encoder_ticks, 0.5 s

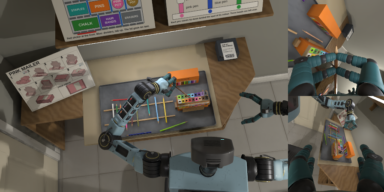R joints 10 62 21 129 -54 80 -156, 356 -181 318, 15 88 -45, 87 10 49, 112, tips 19 -66 131, 19 66 131, -19 66 131, -19 -66 131. L joints 43 58 -27 118 -93 66 6, 515 153 233, 46 -64 -61, 58 -31 76, 0, tips 19 7 108, 19 -7 108, -19 -7 108, -19 7 108. Torso joints 605. Base. Camera -169 115 1729, 38 12 -92, 6 -99 -10
2158,2748,2290,3521,1433,2960,272,112,19,-66,131,19,66,131,-19,66,131,-19,-66,131,2533,2711,1736,3386,988,2796,2115,0,19,7,108,19,-7,108,-19,-7,108,-19,7,108,605,0,0,2048

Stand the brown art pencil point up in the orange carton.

2158,2748,2290,3521,1433,2960,272,112,19,-66,131,19,66,131,-19,66,131,-19,-66,131,2499,2642,1720,3444,946,2647,1671,0,19,2,104,19,1,102,-19,1,102,-19,-1,101,605,0,0,2048
